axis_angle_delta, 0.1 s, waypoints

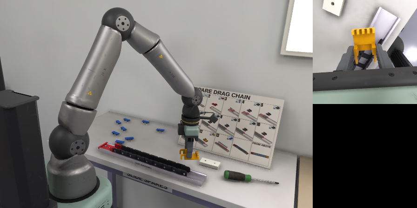R 397 -250 96, 0 0 -100, -87 -50 0, 42. Base. Camera -469 -567 603, 83 45 -32, 48 -88 2

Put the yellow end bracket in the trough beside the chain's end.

position: -0.6 -0.7 -0.2; rotation: 0.00 0.00 -1.00 8.7; gripper: 3.2
base: 0.0 0.0 0.0
